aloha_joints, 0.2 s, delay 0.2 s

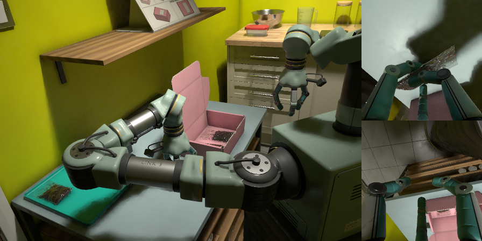R joints 104 35 -73 118 -117 133 129, 384 -139 944, 0 1 -100, 1 100 1, 47, tips 0 -32 146, 27 16 146, -27 16 146. L joints 100 67 -88 133 -119 118 73, 348 298 833, 0 0 -100, 71 71 0, 37, tips 0 -17 118, 7 -2 142, -50 -24 147. Torso joints 183. Base. Camera -357 476 1413, 85 -24 -48, -32 -94 -8
[1.742, 1.161, -1.531, 2.324, -2.081, 2.056, 1.268, 0.26, 0.000, -0.017, 0.118, 0.007, -0.002, 0.142, -0.050, -0.024, 0.147, 1.821, 0.616, -1.278, 2.065, -2.033, 2.328, 2.253, 0.33, 0.000, -0.032, 0.146, 0.027, 0.016, 0.146, -0.027, 0.016, 0.146, 0.183, 0.000, 0.000, 0.000]

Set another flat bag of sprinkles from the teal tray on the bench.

[1.725, 1.157, -1.528, 2.334, -2.086, 2.035, 1.280, 0.16, 0.000, -0.016, 0.119, 0.000, 0.001, 0.137, -0.050, -0.025, 0.148, 1.820, 0.616, -1.278, 2.066, -2.034, 2.328, 2.253, 0.33, 0.000, -0.032, 0.146, 0.027, 0.016, 0.146, -0.028, 0.016, 0.146, 0.183, 0.000, 0.000, 0.000]
